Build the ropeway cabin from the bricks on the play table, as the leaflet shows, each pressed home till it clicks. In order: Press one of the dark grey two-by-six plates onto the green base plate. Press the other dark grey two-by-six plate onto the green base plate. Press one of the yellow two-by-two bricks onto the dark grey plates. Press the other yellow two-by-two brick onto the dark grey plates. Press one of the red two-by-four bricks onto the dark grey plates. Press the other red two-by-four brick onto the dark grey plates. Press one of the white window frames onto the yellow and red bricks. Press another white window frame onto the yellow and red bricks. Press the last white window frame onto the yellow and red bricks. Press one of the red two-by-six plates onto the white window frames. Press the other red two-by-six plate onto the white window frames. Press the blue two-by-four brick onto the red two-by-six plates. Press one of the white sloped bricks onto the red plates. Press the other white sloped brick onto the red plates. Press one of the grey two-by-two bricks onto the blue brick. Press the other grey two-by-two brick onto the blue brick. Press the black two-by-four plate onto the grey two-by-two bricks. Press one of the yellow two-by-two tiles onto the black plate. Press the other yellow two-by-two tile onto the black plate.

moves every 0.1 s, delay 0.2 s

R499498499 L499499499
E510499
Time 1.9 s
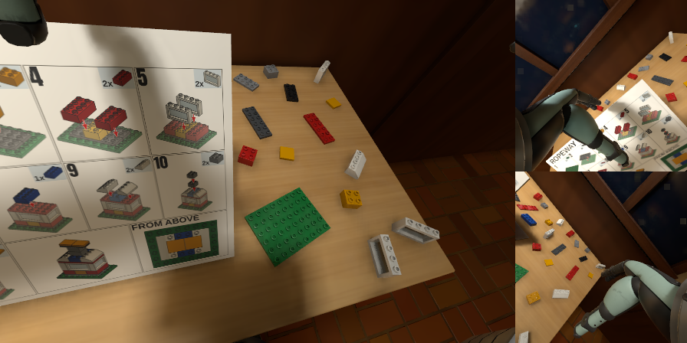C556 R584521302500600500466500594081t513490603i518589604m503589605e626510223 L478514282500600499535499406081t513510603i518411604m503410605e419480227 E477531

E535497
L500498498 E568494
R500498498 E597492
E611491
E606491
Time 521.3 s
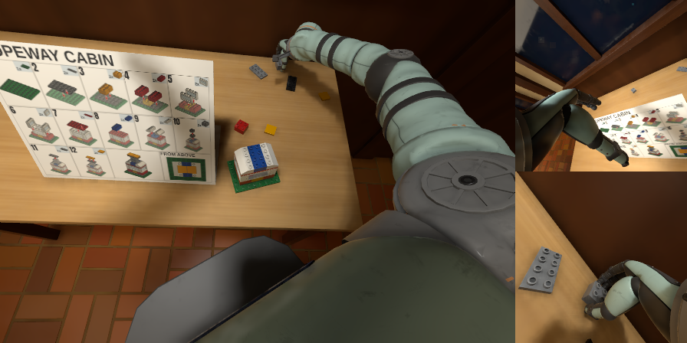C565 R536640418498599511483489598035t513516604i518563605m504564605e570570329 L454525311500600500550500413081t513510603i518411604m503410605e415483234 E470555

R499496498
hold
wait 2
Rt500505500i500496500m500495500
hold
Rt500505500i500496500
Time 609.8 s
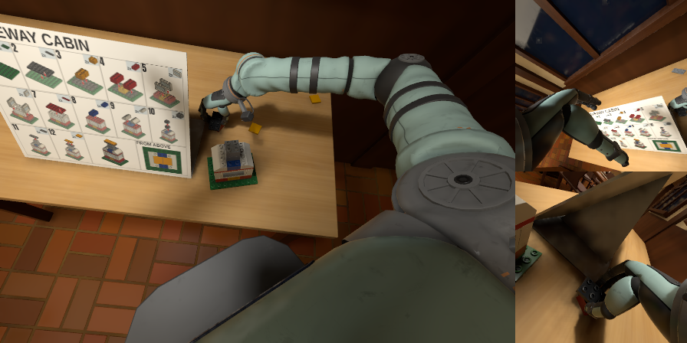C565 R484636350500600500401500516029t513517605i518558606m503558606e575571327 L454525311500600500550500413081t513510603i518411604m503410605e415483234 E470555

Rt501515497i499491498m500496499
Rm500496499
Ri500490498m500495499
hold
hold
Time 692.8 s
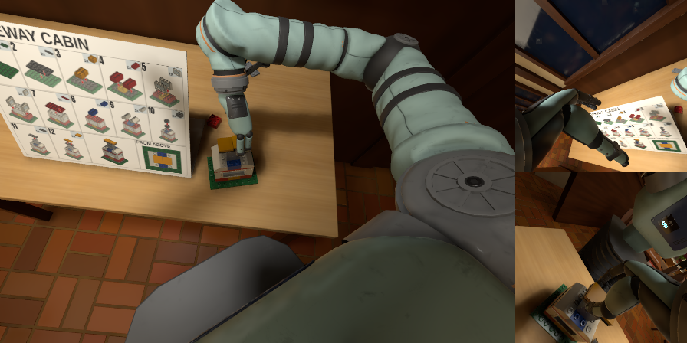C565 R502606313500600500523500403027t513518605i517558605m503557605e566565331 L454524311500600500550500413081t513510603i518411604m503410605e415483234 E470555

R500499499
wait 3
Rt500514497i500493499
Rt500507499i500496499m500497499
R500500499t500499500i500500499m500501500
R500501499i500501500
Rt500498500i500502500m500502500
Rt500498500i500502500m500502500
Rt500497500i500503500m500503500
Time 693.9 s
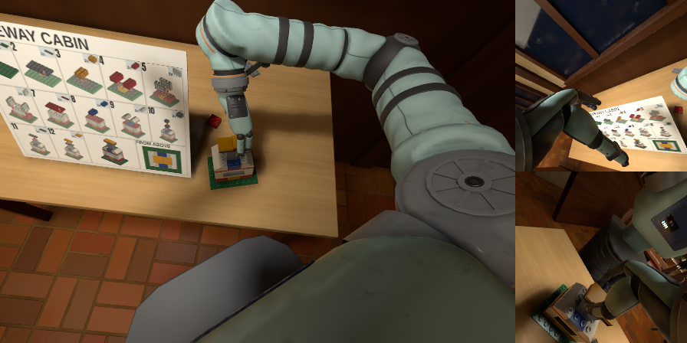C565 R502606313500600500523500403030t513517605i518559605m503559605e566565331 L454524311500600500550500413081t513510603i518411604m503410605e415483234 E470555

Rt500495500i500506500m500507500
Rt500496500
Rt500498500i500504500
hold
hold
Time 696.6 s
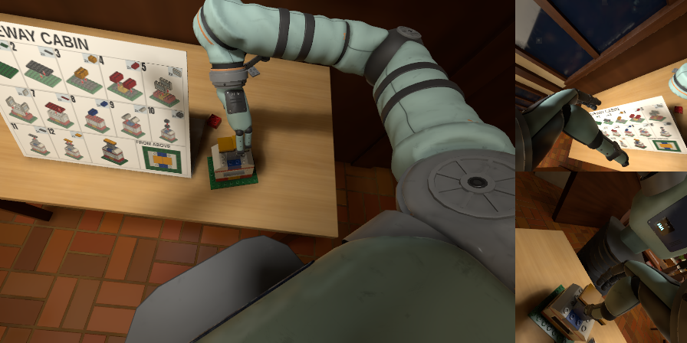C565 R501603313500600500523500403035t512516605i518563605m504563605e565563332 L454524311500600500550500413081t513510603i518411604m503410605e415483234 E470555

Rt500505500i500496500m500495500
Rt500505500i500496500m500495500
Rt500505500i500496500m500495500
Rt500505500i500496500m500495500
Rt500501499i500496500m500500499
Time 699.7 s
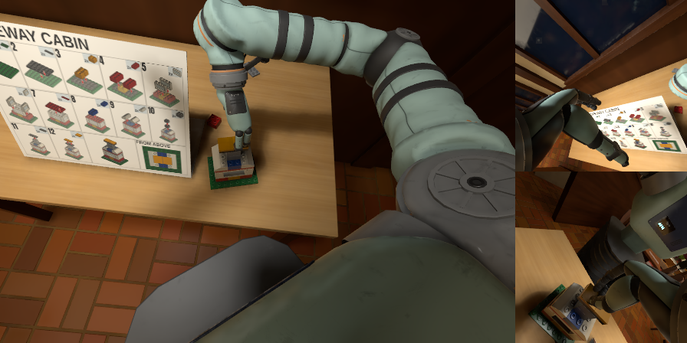C565 R501604314500600500523500403007t513530604i518549605m503549605e565564332 L454524311500600500550500413081t513510603i518411604m503410605e415483234 E470555

hold
hold
R500499500
Rt500497501i500501501
hold
Rt500498500
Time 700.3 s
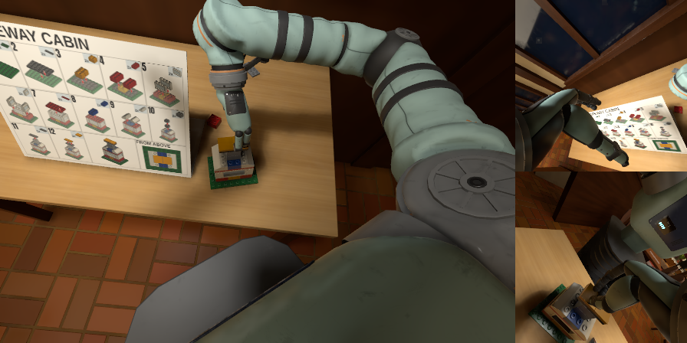C565 R501604314500600501523500403008t513529605i518549605m503549605e565563332 L454524311500600500550500413081t513510603i518411604m503410605e415483235 E470555

hold
Rt500501499
R500498499i500501500
R500496499t500501500
R500493498
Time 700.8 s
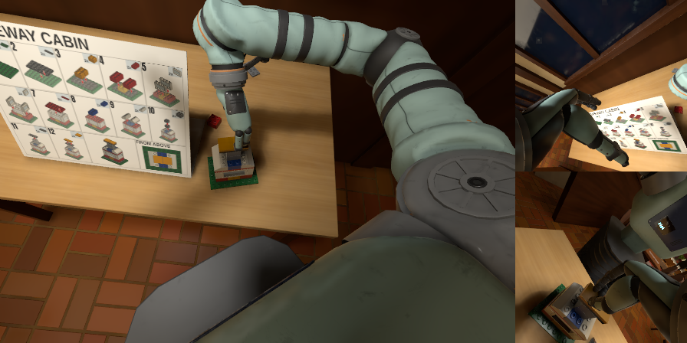C565 R501604313500600500523500403009t513528604i518549606m503549605e565563332 L454524311500600500550500413081t513510603i518411604m503410605e415483234 E470555

R500492498
R500493498
hold
hold
hold
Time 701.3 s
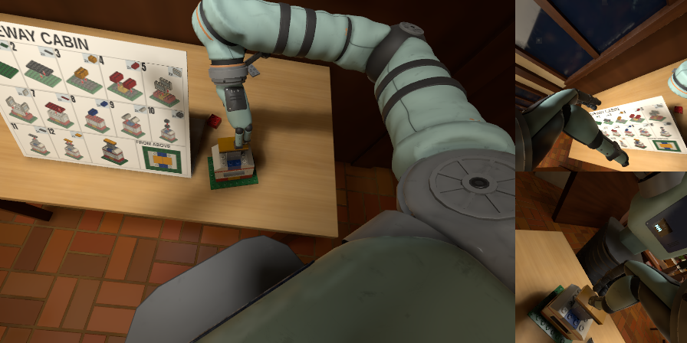C565 R501601313500600500523500403009t513529605i518550606m503549605e565561332 L454524311500600500550500413081t513510603i518411604m503410605e415483234 E470555

hold
R502498502500502500500t500498500i500502500m500503500
R503497507500504500500t500492500i500508500m500508500
R505496513500507500500t500487500i500513500m500514500
R508495517500511500500t500483500i500517500m500516500
R511495520500514500500t500481500i500518500m500517501
R512495522500515500500t500481500i500519500m500518500
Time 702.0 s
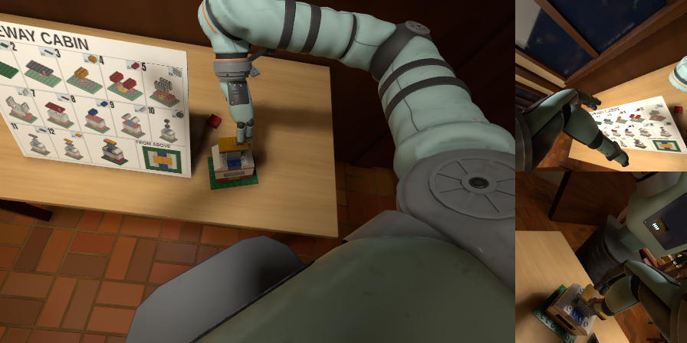C565 R503600317500600500516500401021t513523605i518556606m503557605e568560332 L454524311500600500550500413081t513510603i518411604m503410605e415483234 E470555

R513497520500517500500t500482500i500519499m500519500
R514499517501517500500t500483498i500514499m500517499
R514499516501517500500i500509498
R513499516500517500500i500504499
R512499517500517500500m500502500
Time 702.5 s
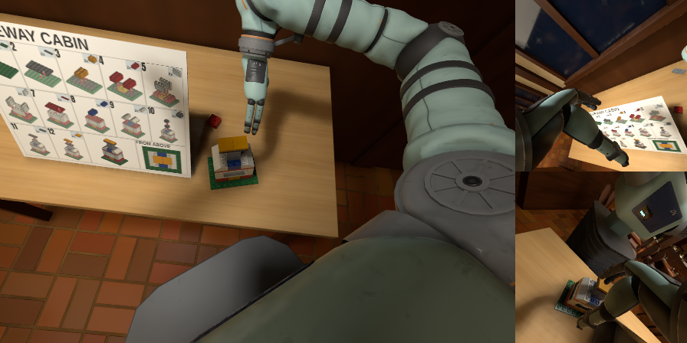C565 R509599328500600500486500401077t513495605i518585605m503584606e578558329 L454524311500600500550500413081t513510603i518411604m503410605e415483234 E470555

R513499516501517499500
R514499515501516499500
R514499514500516500500
R514499513500517500500
R515499512500517500500
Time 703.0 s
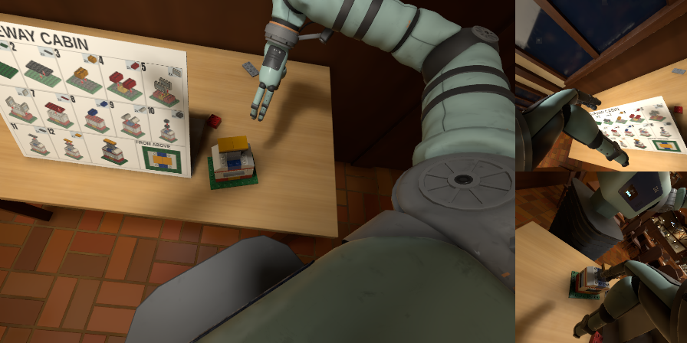C565 R517600338500600500455500411081t513489603i518588605m503590605e588556325 L454524311500600500550500413081t513510603i518411604m503410605e415483234 E470555

R516500511501517500500
R516500511501517500500
R515500511500517500500
R514499511500516500500
R513499510500514500500
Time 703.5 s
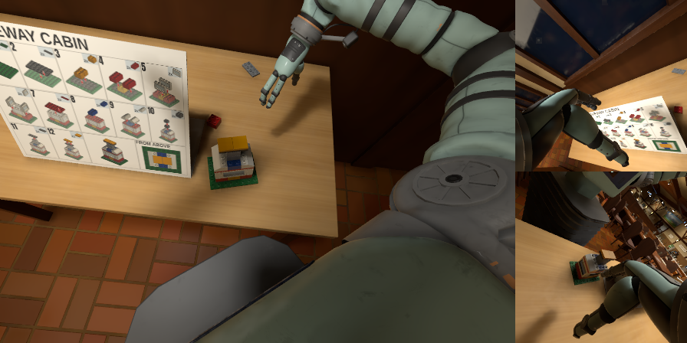C565 R525600346500600500429500430081t513489603i518588605m503590605e597553319 L454524311500600500550500413081t513510603i518411604m503410605e415483234 E470555

R512499508500512500500
R508499505500509500500
R504499502501505500500
R502498500501502500500
hold
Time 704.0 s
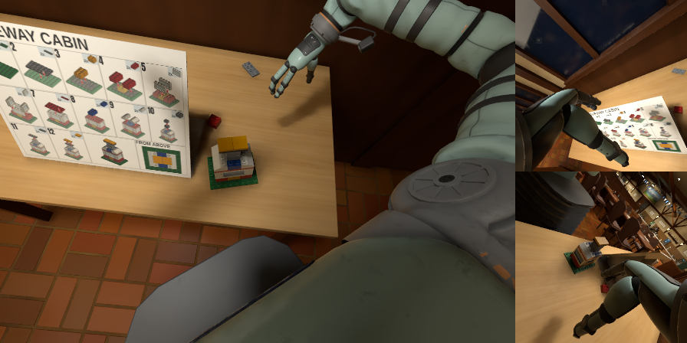C565 R532601351500600499413499450081t513489603i518588605m503590605e603550315 L454524311500600500550500413081t513510603i518411604m503410605e415483234 E470555

hold
hold
hold
hold
hold
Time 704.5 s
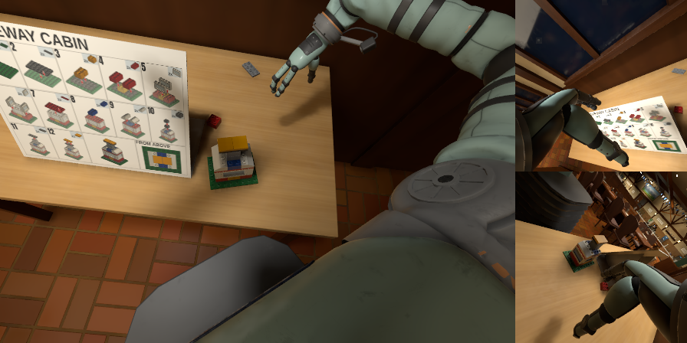C565 R533601352500600500413500451081t513489603i518588605m503590605e603549314 L454524311500600500550500413081t513510603i518411604m503410605e415483234 E470555

hold
hold
hold
hold
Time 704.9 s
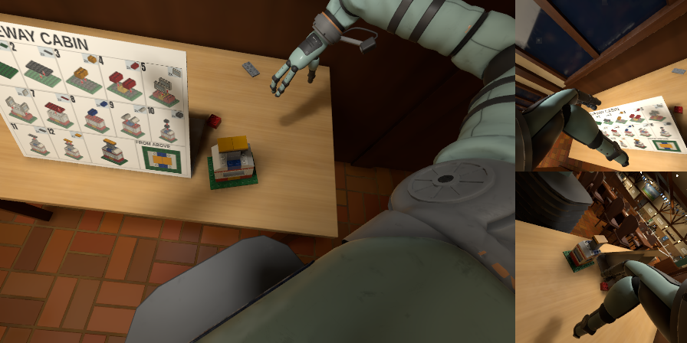C565 R533601352500600500413500451081t513489603i518588605m503590605e603549314 L454524311500600500550500413081t513510603i518411604m503410605e415483234 E470555

hold
hold
hold
hold
hold
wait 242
done
